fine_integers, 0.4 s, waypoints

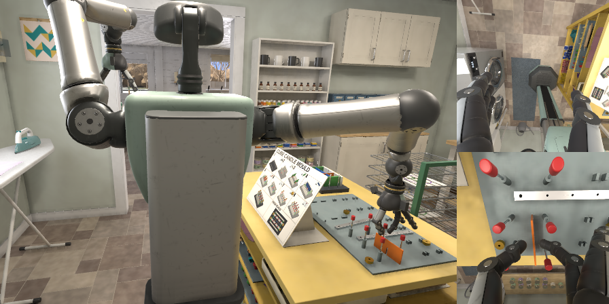R 27 -694 934, 0 0 -100, 7 -100 0, 20, tips 0 -19 145, 23 100 131, 0 18 146, -23 102 129. L 508 228 1363, 0 0 -100, 0 -100 0, 126, tips 0 76 145, 23 -74 147, 0 -74 147, -23 -74 147. Base. Camera -671 44 1432, 94 -22 -26, -22 -97 3
2674,-69378,93376,31392,1117,-51,1969,0,-1950,14452,2303,10003,13147,0,1789,14612,-2303,10231,12947,50832,22792,136332,-31409,3,3,12610,0,7574,14486,2303,-7408,14653,0,-7408,14653,-2303,-7408,14653,0,0,0

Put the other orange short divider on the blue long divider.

2804,-69489,90155,31373,1168,-45,1981,0,-1962,14446,2303,10370,12779,0,1800,14607,-2303,10243,12975,50835,22705,136341,-31402,1,19,12610,0,7574,14486,2303,-7408,14653,0,-7408,14653,-2303,-7408,14653,-7,8,0
